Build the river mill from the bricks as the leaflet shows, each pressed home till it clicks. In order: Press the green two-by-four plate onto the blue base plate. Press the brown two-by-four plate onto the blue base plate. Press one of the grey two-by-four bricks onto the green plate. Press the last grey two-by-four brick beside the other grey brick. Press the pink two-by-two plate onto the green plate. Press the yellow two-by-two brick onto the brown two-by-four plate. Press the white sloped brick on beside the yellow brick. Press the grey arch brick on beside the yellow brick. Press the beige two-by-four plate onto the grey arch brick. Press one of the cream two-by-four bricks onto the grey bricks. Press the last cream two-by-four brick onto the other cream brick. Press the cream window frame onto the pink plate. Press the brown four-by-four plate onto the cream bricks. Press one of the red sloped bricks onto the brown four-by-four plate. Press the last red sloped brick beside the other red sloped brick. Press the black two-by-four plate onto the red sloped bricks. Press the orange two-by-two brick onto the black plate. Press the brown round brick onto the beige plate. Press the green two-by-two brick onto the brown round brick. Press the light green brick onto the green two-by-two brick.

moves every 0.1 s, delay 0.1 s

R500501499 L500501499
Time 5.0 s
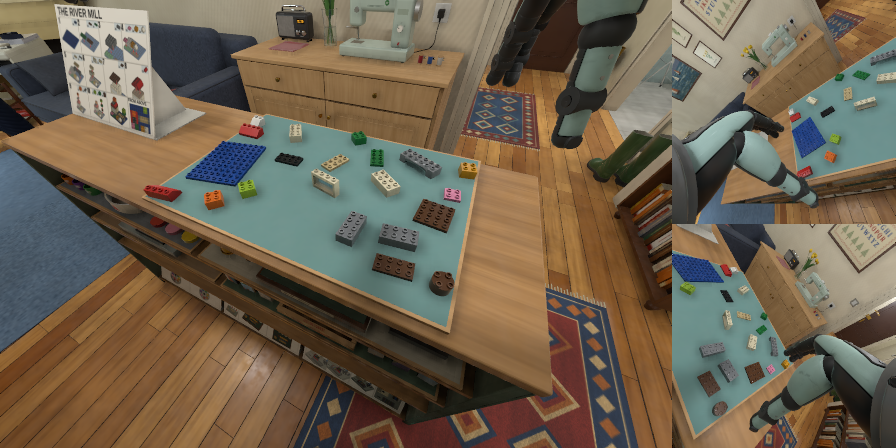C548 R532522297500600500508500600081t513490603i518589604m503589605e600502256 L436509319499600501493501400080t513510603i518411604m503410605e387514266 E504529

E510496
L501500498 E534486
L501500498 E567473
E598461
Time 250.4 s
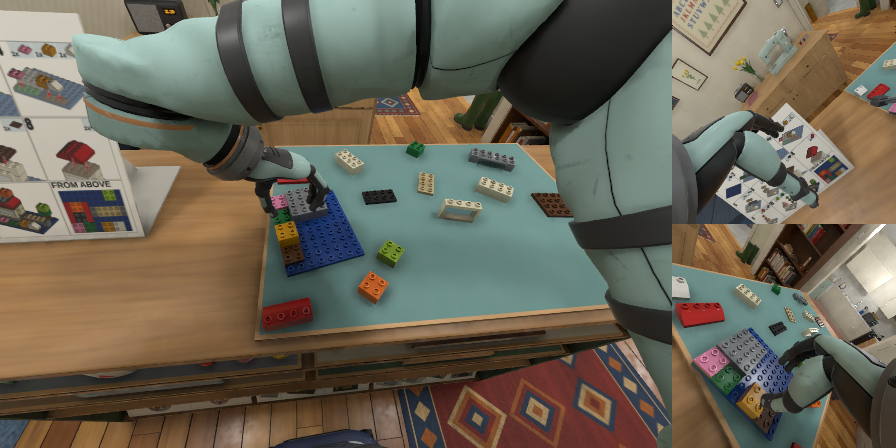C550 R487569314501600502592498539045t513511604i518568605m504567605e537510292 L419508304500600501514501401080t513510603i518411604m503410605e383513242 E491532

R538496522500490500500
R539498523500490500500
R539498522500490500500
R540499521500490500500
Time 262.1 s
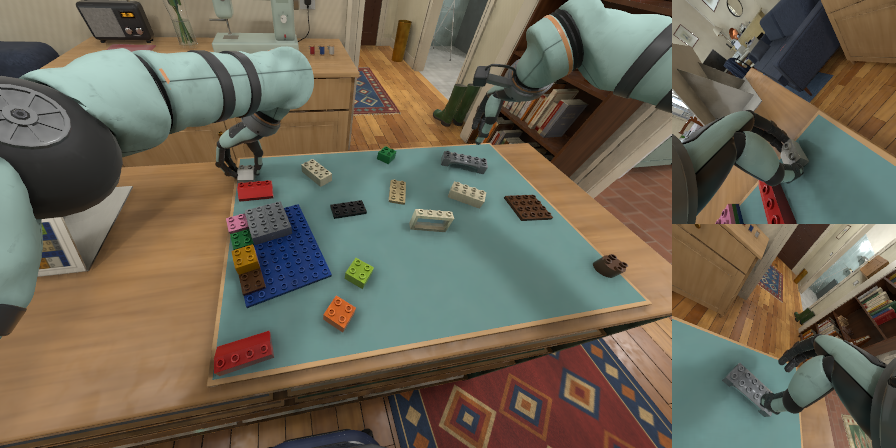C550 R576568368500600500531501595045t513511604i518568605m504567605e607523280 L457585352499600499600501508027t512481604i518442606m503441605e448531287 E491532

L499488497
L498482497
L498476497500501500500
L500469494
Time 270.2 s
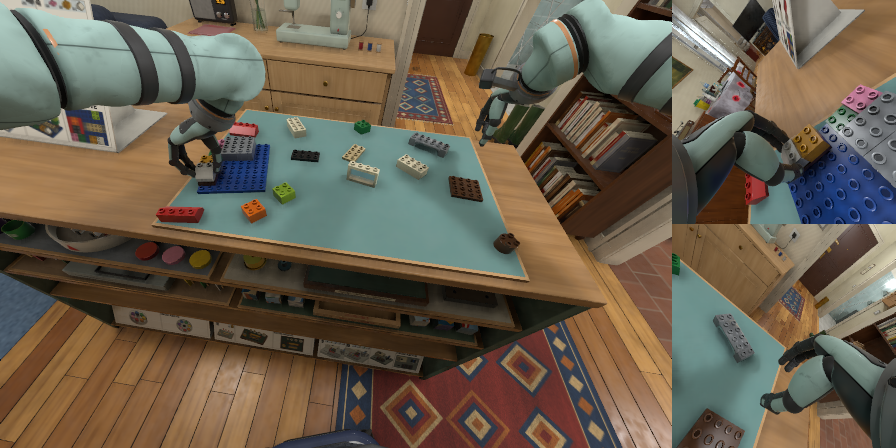C550 R580568369500600500531500595045t513511604i518568605m504567605e612525280 L441581347498600500599502513027t512481604i517442606m503441605e436522284 E491532

L501501499
L501503499500501500500
hold
L501502500
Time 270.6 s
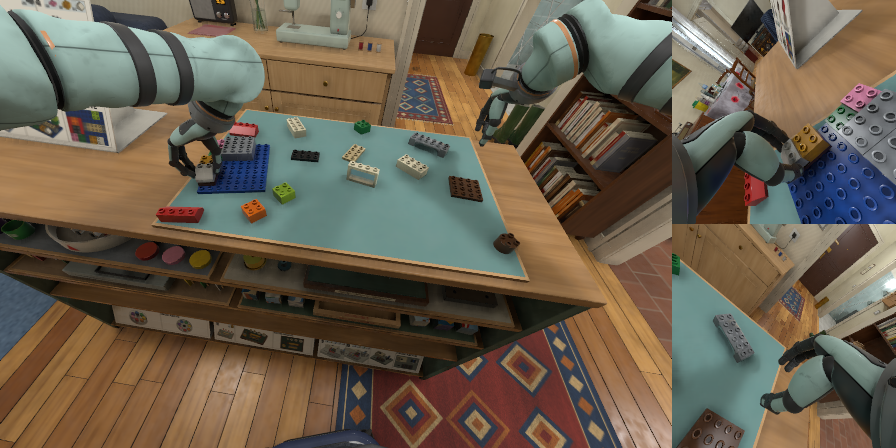C550 R580568369500600500531500595045t513511604i518568605m504567605e612525281 L441582347498600500599502512027t512481604i517442606m503441605e436522284 E491532

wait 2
Lt502484496i500512496m500505498
L501503499t502479495i500515496m500507498
L501504499t502479494i500515495
L501505500t502478494
L501506500
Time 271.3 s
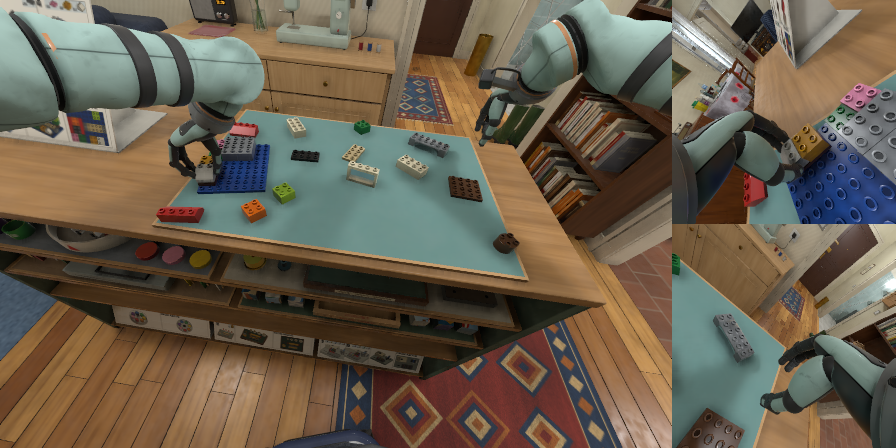C550 R580568369500600500531500595045t513511604i518568605m504567605e612525281 L440582347498600500599502512026t512481604i518443605m503442605e435523284 E491532

Li499514496
L502505500
hold
hold
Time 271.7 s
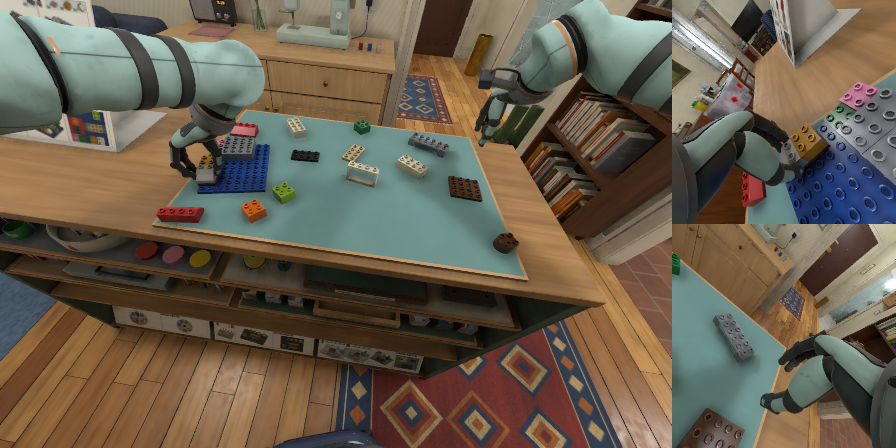C550 R580568369500600500531500595045t513511604i518568605m504567605e612525281 L440583348498600500599502512026t512481604i518443605m503442605e435523285 E491532

L502505499
L501506499
hold
hold
L502506500
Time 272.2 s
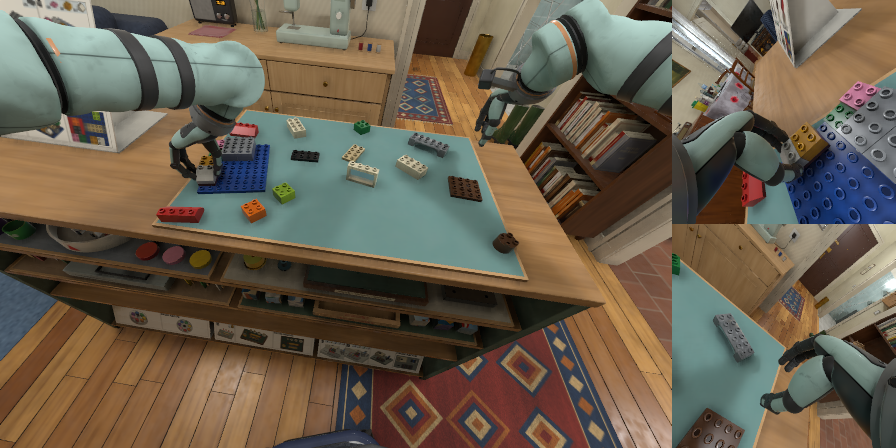C550 R580568369500600500531500595045t513511604i518568605m504567605e611525281 L440583348498600500599502512026t512481604i518443605m503442605e435523285 E491532

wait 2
L501503499t501489498i500507498m500503499
L501501499t500499500i500501500m500501500
L501500499t500501500i500499500m500499500
L502499499t500501500i500498500m500498500
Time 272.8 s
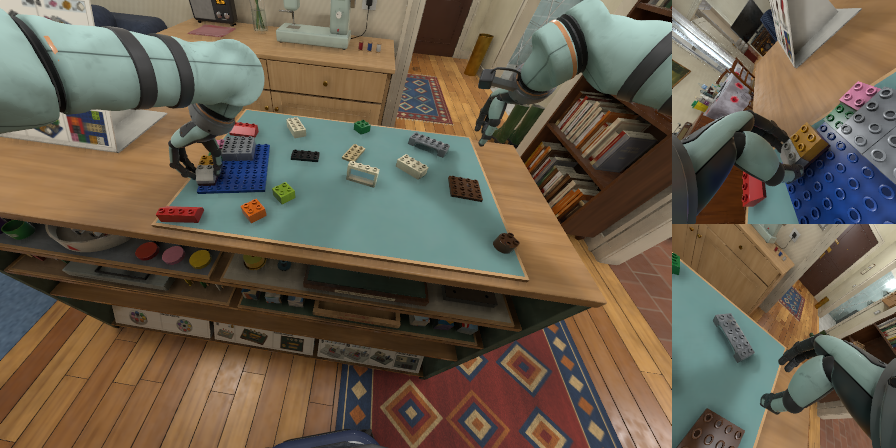C550 R580568369500600500531500595045t513511604i518568605m504567605e612525281 L440583347498600500599502512028t512483604i518442605m503442605e435523284 E491532

L502497499t500501500i500498500m500497500
L502493499t500502500i500497500m500497500
L502489499t500507500i500492500m500493500
L501487499
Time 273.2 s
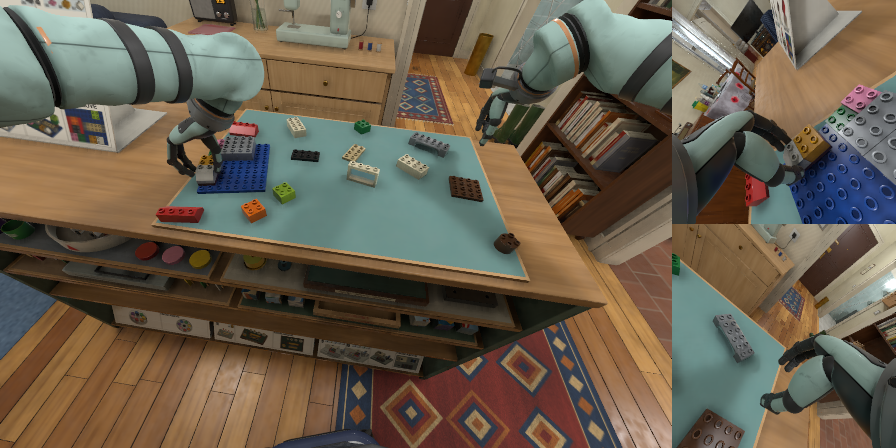C550 R580567369500600500531500595045t513511604i518568605m504567605e612525280 L441580347498600500599502512033t512484604i518439605m503438605e436522284 E491532

L501487499t500504500
L501488500
L501492500
hold
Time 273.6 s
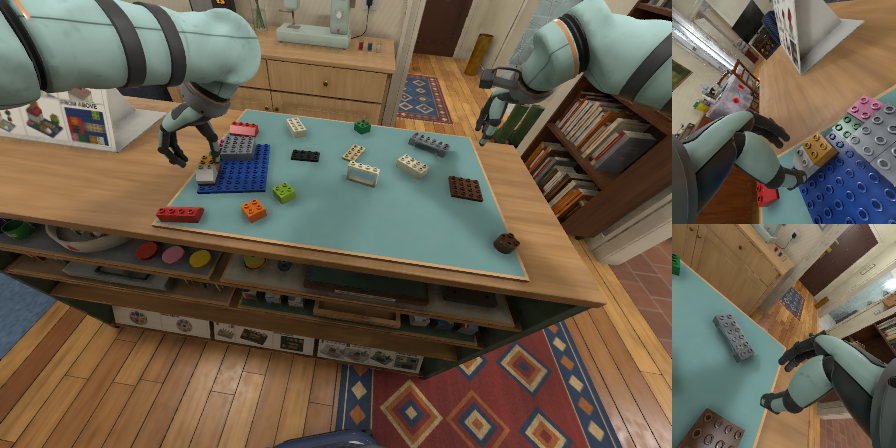C550 R580568369500600500531500595045t513511604i518568605m504567605e612525280 L440575347498600500599502512044t512489604i518433605m503433605e436520283 E491532

hold
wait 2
L500497495500502500500
L498493490500504500500
L496487485500506500500
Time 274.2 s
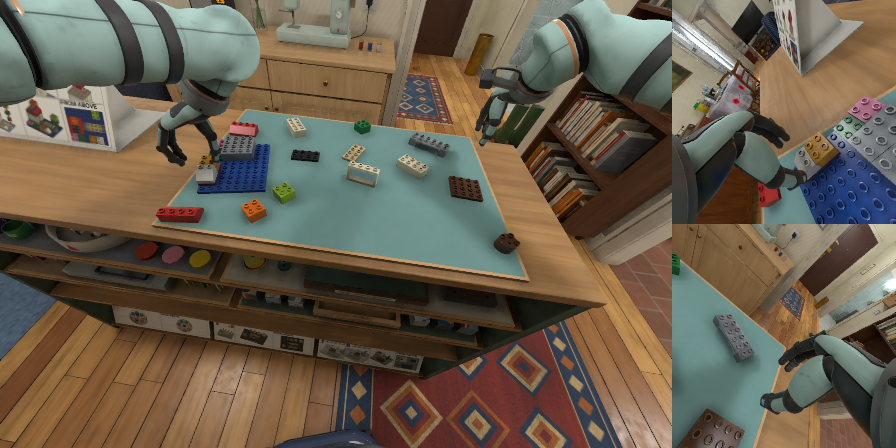C550 R580568369500600500531500595045t513511604i518568605m504567605e612525280 L440574347498600500599502511044t512489604i518433605m503433605e435518282 E491532

L493483480499509500500
L490479473499512500500
L488477467500515500500
L486481462500516500500
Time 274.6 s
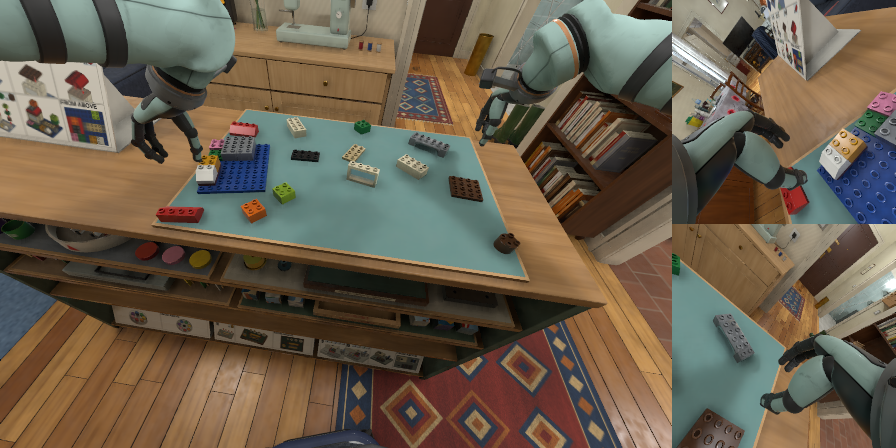C550 R580568369500600500531500595045t513511604i518568605m504567605e612525280 L436567338498600500600502497044t512489604i518433605m503433605e424509275 E491532

L484486459499516500500
L483490458498516500500
L482492457499516500500
L482492456499516500500
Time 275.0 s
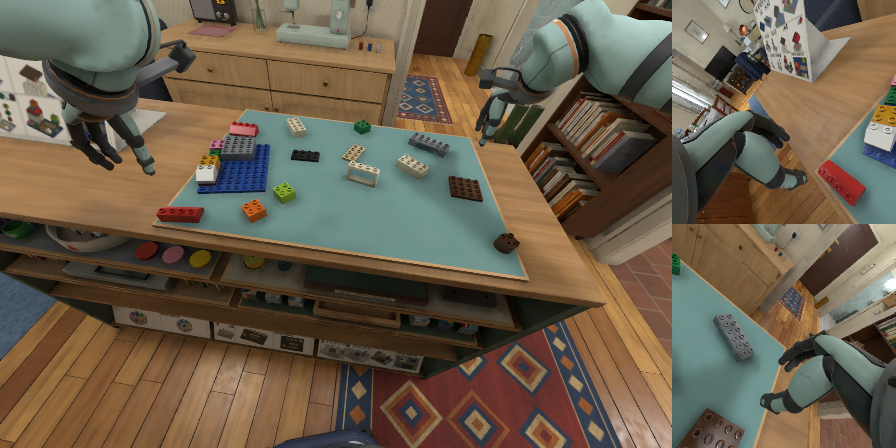C550 R580568369500600500531500595045t513511604i518568605m504567605e612525281 L429561321498600501596502472044t512489604i518433605m503433605e406504259 E491532

L483491456498516500500
L485491459498515500500
L486493463499514500500
L488494468499512500500
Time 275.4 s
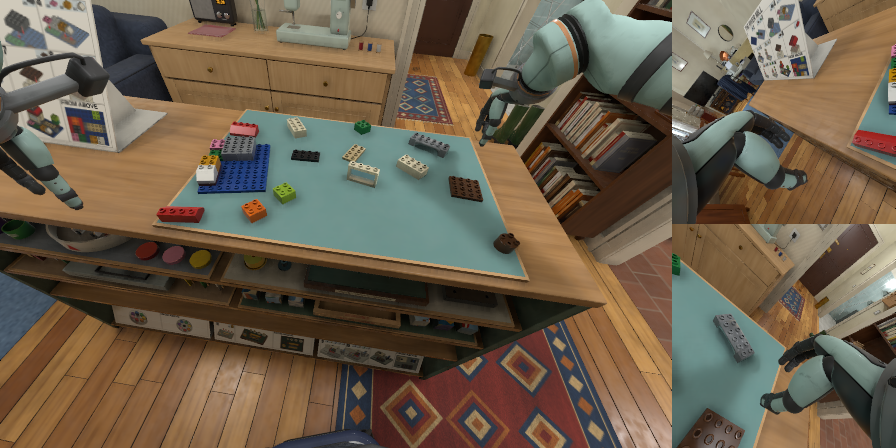C550 R580568369500600500531500595045t513511604i518568605m504567605e612525281 L421557302499600501586502450044t512489604i518433605m503433605e389507240 E491532

L490494473499510500500
L492494478498508500500
L494495482498506500500
L497497488499504500500
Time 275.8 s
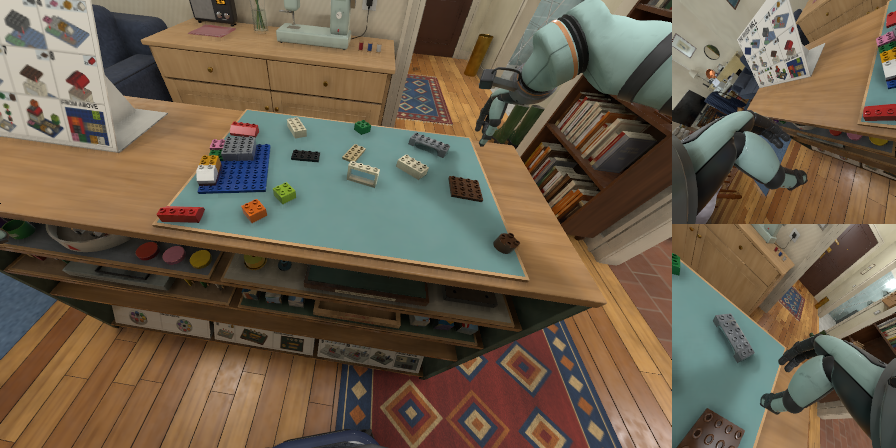C550 R580568369500600500531500595045t513511604i518568605m504567605e612525281 L415554290499600501577501436044t512489604i518433605m503433605e380514226 E491532

L499499492500503500500
hold
L501499498
hold
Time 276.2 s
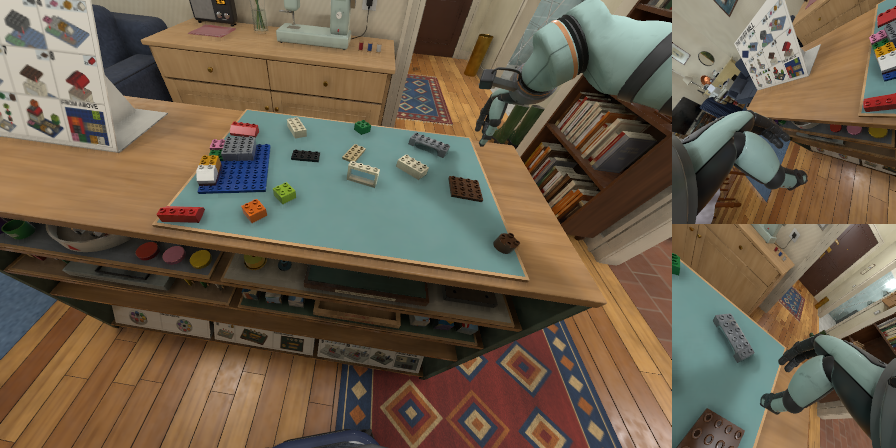C550 R580568369500600500531500595045t513511604i518568605m504567605e612525281 L414554287499600501574501432044t512489604i518433605m503433605e378517222 E491532

hold
hold
B503504498
B508512495
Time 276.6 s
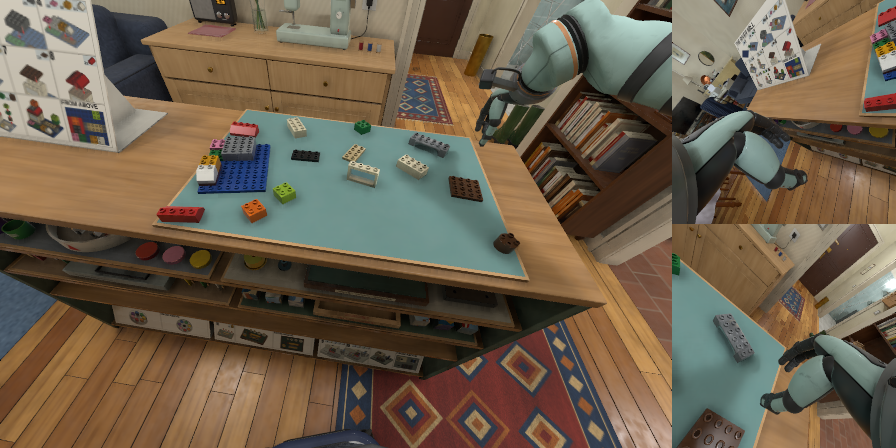C550 R580568369500600500531500595045t513511604i518568605m504567605e612525281 L413554287499600501574501433044t512489604i518433605m503433605e378518222 E491532

B513521491
B519529488
B524536485
B528542482
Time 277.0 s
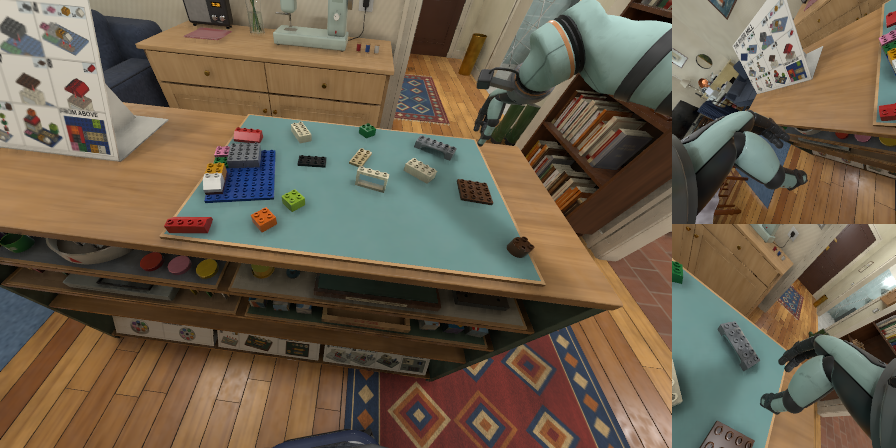C550 R579568370500600500531500595045t513511604i518568605m504567605e613525282 L413554287500600501574501433044t512489604i518433605m503433605e379518221 E491532

B532547480
B535551478
B536554477
B537556476
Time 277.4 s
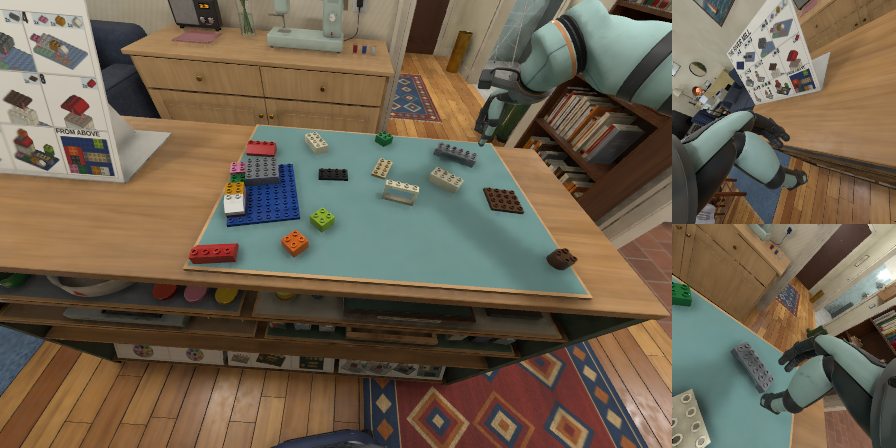C550 R580568370500600500531500595045t513511604i518568605m504567605e611525282 L413554287499600501574501433044t512489604i518433605m503433605e378518222 E491532

B538555476
B537554477
L498498495500500500500 B534551478
L496501499 B532548480
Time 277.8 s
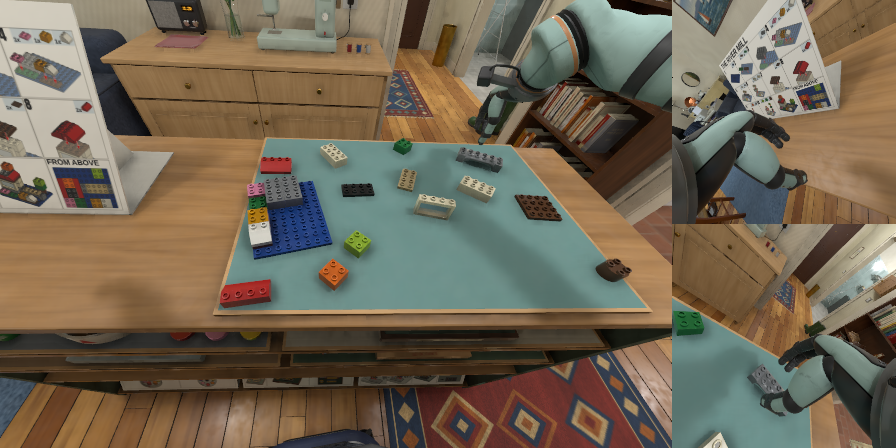C550 R577568368499600500531500595045t513511604i518568605m504567605e610524280 L411553286499600501574501432044t512489604i518433605m503433605e376519217 E491532

B529543483
B525537485
B520529487
B514521490
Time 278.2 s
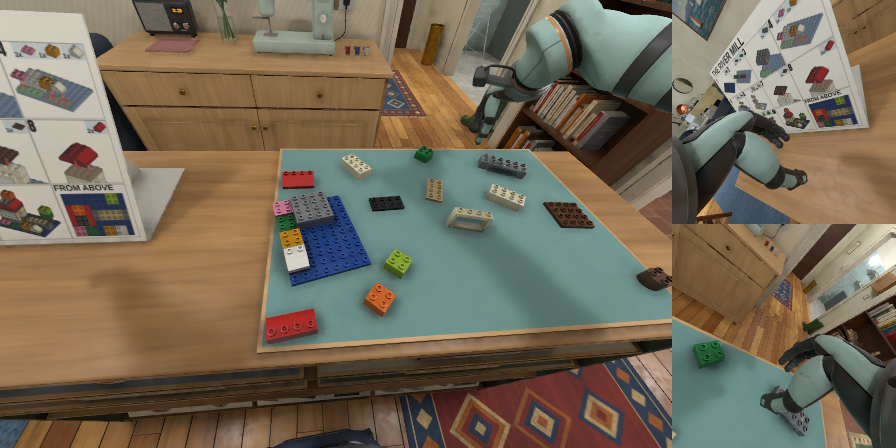C550 R577568368500600499531501595045t513511604i518568605m504567605e610523280 L410554286500600500574500433044t512489604i518433605m503433605e376519217 E491532

B508513494
hold
hold
hold
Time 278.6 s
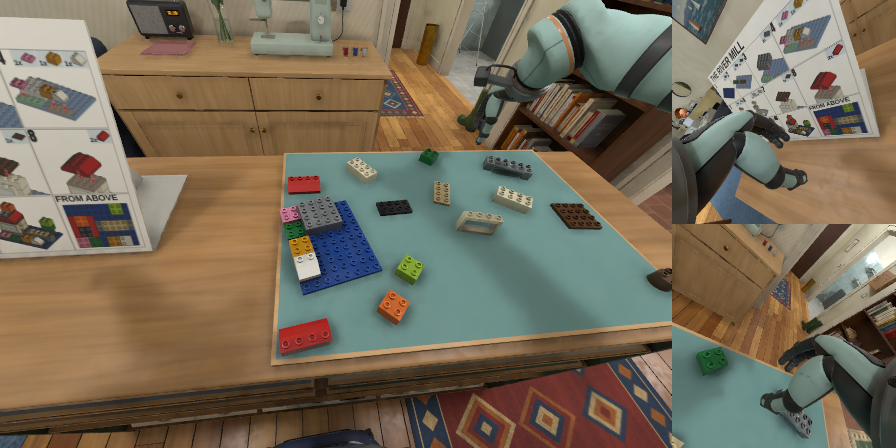C550 R577567368500600500531500595045t513511604i518568605m504567605e608523281 L410554286499600500574501433044t512489604i518433605m503433605e374519219 E491532

hold
hold
hold
hold
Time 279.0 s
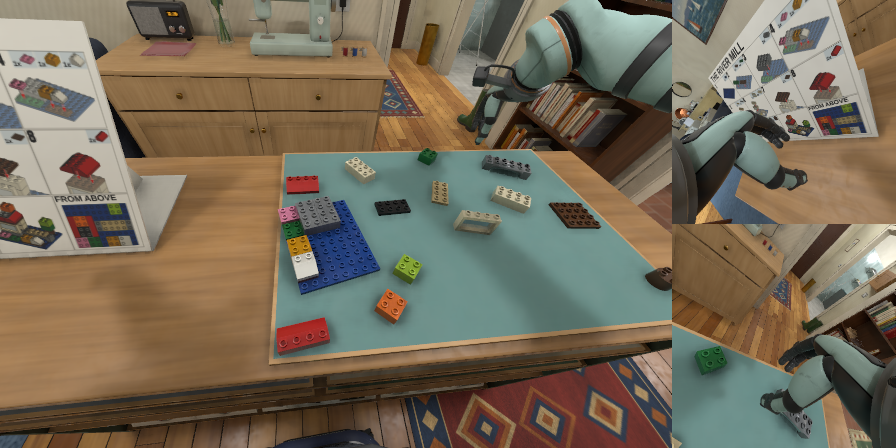C550 R576568369500600500531501595045t513511604i518568605m504567605e607524281 L410554286499600500574501433044t512489604i518433605m503433605e373519219 E491532

hold
R502502499m500501500
R505506499
R512505498500501500500
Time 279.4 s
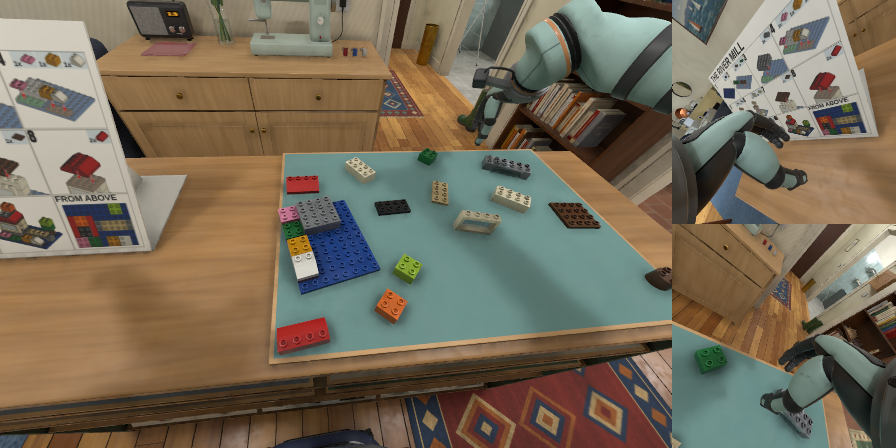C550 R577569369500600500531501595045t513511604i518568605m504568605e607524281 L410554286499600500574501433044t512489604i518433605m503433605e373519219 E491532

R520501497500502500500
R528499497500502500500
R534499496500502500500
R536502496500503500500
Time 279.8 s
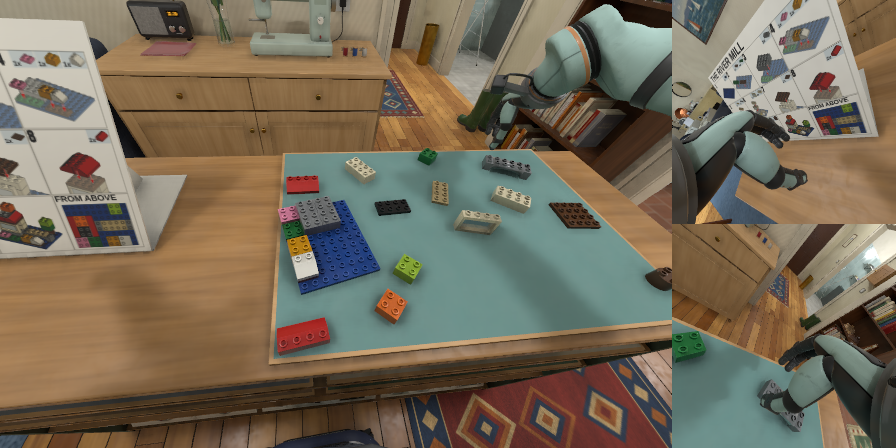C550 R587570368500600499534501594045t513511604i518568605m504568605e610525278 L410554286499600500574501433044t512489604i518433605m503433605e373519219 E491532

R534506496
R526514497500502500500
R516521497
R508521497
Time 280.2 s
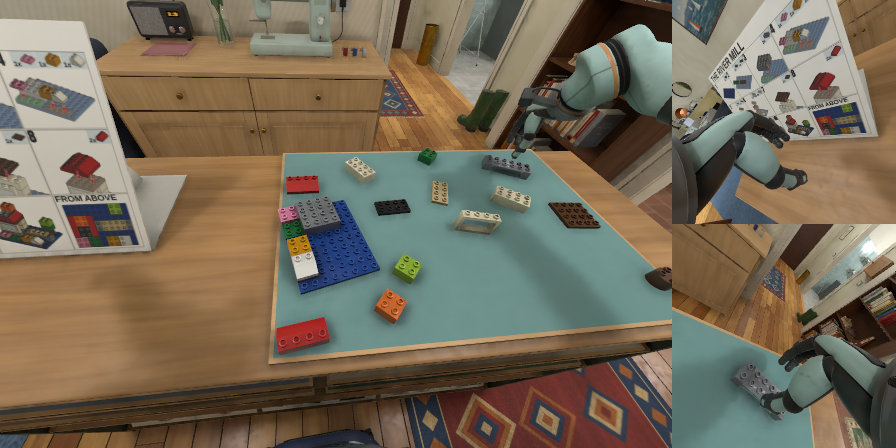C550 R600575367499600499537501593045t513511604i518568605m504568605e615527274 L410554286499600500574501433044t512489604i518433605m503433605e373519219 E491532

R502518498
R500513498
R500509498
R500504499
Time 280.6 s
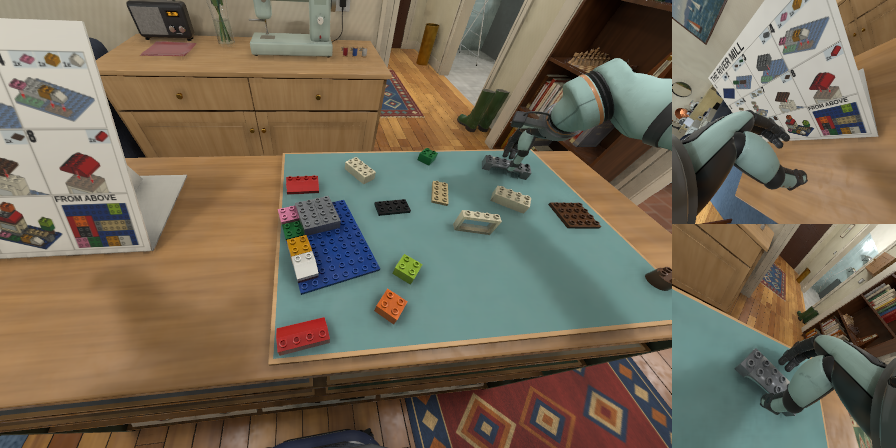C550 R601583366499600499537501593045t513511604i518568605m504568605e616530274 L410554286499600500574501433044t512489604i518433605m503433605e373519219 E491532

R499501499
hold
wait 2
Rt500506500i499494500m500494500
Rt500512500i499489500m500489500
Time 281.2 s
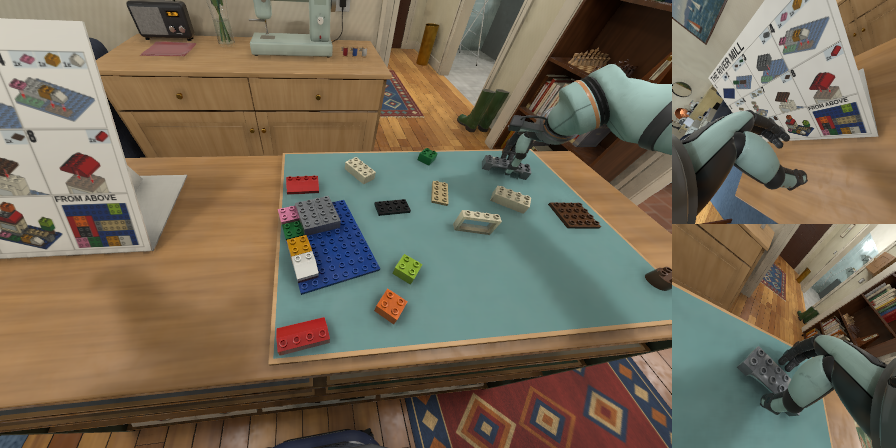C550 R601584367499600499537501593045t513511604i518568605m504568605e616531274 L410554286499600500574501433044t512489604i518433605m503433605e373519219 E491532

Rt500512500i500488500m500488500
Rt500502500i500497500m500498500
Rt500504499i500499499m500500499
Rt501509498i500497499m500499499
Rt501512498i500494499m500497499
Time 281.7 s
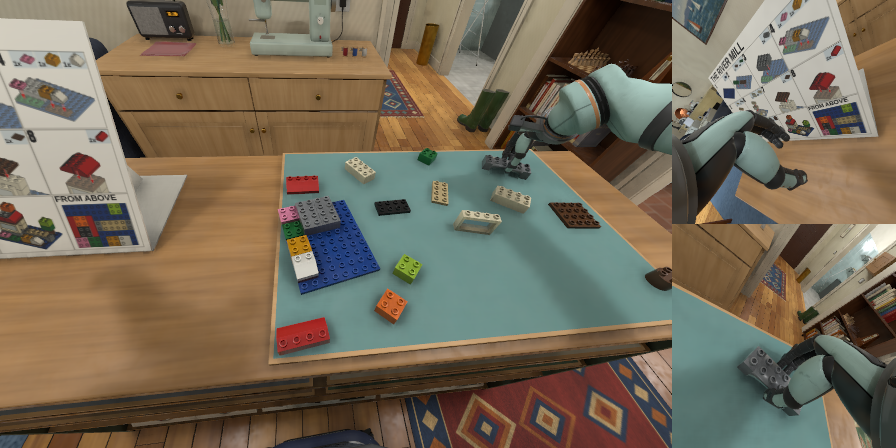C550 R601584367499600499537501593030t513518605i518560605m504560605e616531274 L410554286499600500574501433044t512489604i518433605m503433605e373519219 E491532

Rt501510498
Rt500510498i500492499m500495499
Rt500511498m500494499
hold
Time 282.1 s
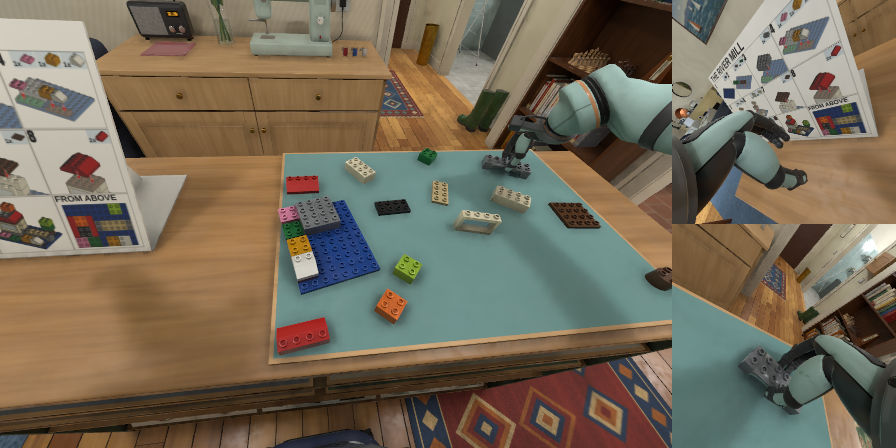C550 R601584367499600499537501593028t513520604i518560605m503560605e616531274 L410554286499600500574501433044t512489604i518433605m503433605e373519219 E491532

Ri499492498
hold
R500496499
R499491499
R497484498500501500500
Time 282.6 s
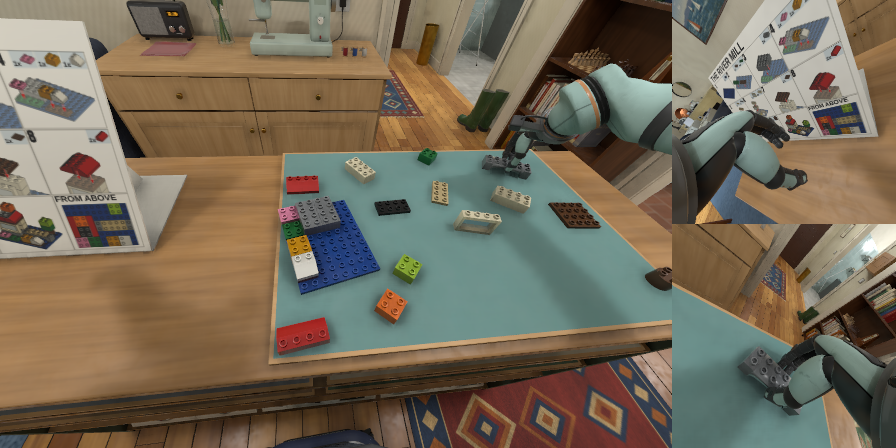C550 R601584367499600499537501593027t513519605i517559605m503559605e616530274 L410554286499600500574501433044t512489604i518433605m503433605e373519219 E491532

R495477495
R489472491500503500500
R482470488500505500500
R474476483500506500500
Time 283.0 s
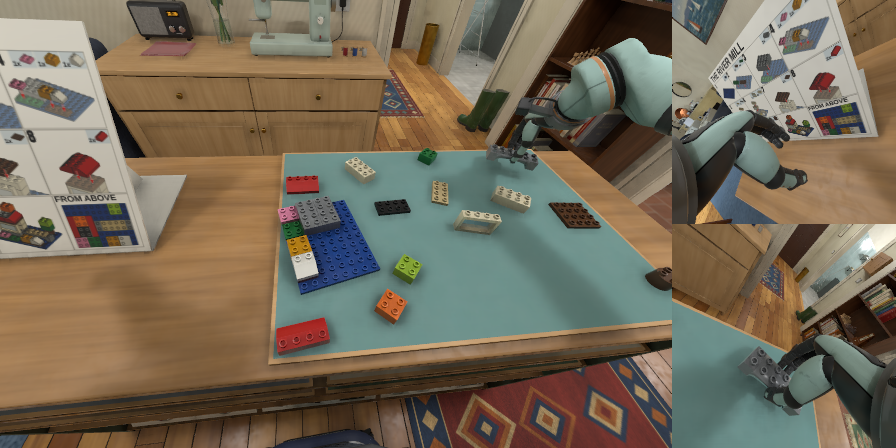C550 R598575365499600499539501592027t513519605i517559605m503559605e616528273 L410554286499600500574501433044t512489604i518433605m503433605e373519219 E491532

R466488477500508500500
R462496475500510500500
R461499475500510500500e490490508
R460499475499510500500
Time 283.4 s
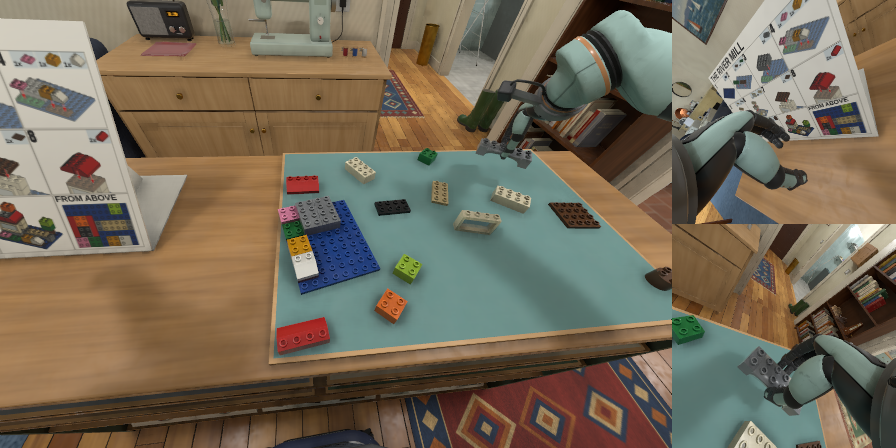C550 R585570356499600500550500587027t513519605i517559605m503559605e615524272 L410554286499600500574501433044t512489604i518433605m503433605e373519219 E491532

R460498474499510500500
R460499474499510500500
R460499474499510500500
R460499474499510500500
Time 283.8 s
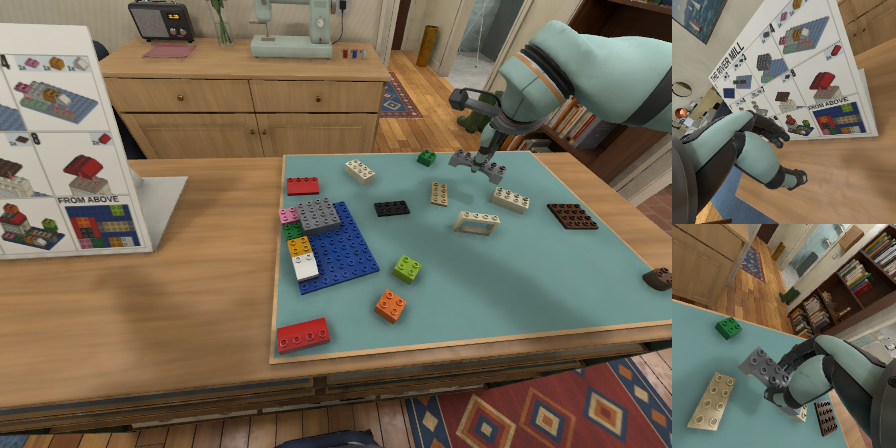C550 R567570346500600500562500578027t513519605i517559605m503559605e609521277 L410554287499600500574501433044t512489604i518433605m503433605e373519220 E491532

R460499474499510500500
R460500474500510500500
R460500473500510500500
R460499473499510501500
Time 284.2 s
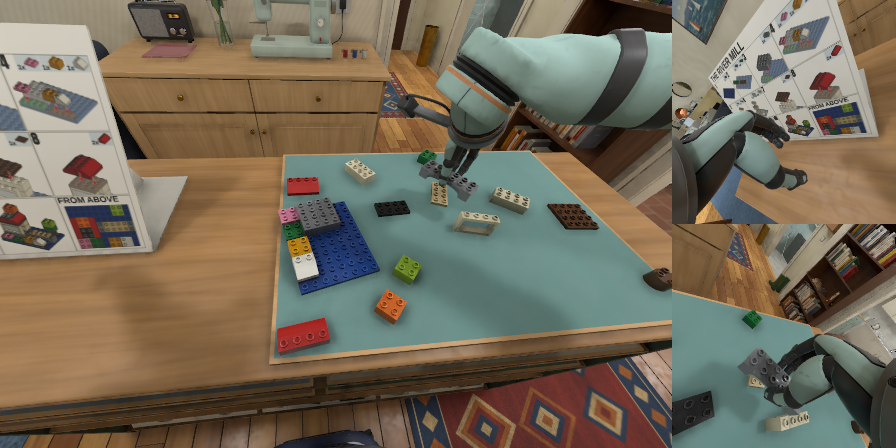C550 R550570335500600501574500568027t513519605i517559605m503559605e599516284 L410554287499600500574501433044t512489604i518433605m503433605e373519219 E491532

R460497472499509501500
R460497472499509500500
R462497473499510500500
R462498474499510500500
